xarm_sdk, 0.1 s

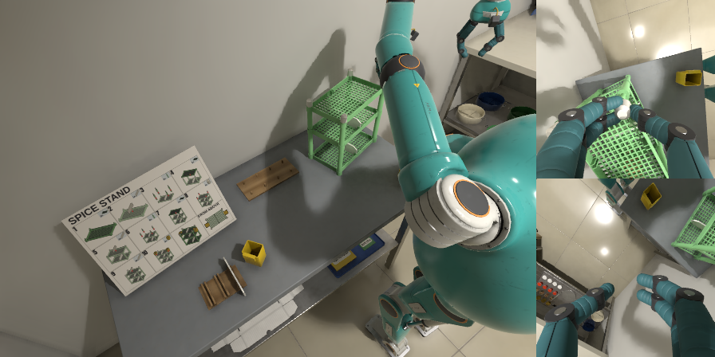R 362 -338 377, 0 0 -100, 73 68 0, 28, tips 0 -23 145, 12 22 146, -12 22 147. L 514 -155 305, 4 -6 -100, -96 29 -6, 6, tips 0 12 144, 12 -12 145, -12 -12 146. Base. Camera -89 596 883, 60 -26 -76, -52 -85 -12
right.set_servo_cartesian([362.4, -337.5, 376.6, -180.0, 0.1, 133.0])
right.set_gripper_position(189)
right.move_thumb(0.0, -23.2, 145.1)
right.move_index(11.5, 22.2, 146.2)
right.move_middle(-11.5, 21.8, 146.6)
left.set_servo_cartesian([514.3, -154.6, 304.7, -176.6, -2.4, -107.1])
left.set_gripper_position(43)
left.move_thumb(0.0, 11.7, 144.0)
left.move_index(11.5, -11.6, 145.3)
left.move_middle(-11.5, -12.1, 145.7)
base.move(0.0, 0.0, 0.0)

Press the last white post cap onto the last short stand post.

right.set_servo_cartesian([362.3, -337.6, 376.5, -180.0, 0.0, 133.0])
right.set_gripper_position(188)
right.move_thumb(0.0, -23.3, 145.1)
right.move_index(11.5, 21.4, 146.1)
right.move_middle(-11.5, 21.9, 146.7)
left.set_servo_cartesian([517.2, -157.4, 304.1, -176.2, -2.4, -107.1])
left.set_gripper_position(0)
left.move_thumb(0.0, -14.5, 128.7)
left.move_index(11.5, 8.9, 135.6)
left.move_middle(-11.5, 10.8, 134.7)
base.move(0.0, -0.1, 0.0)
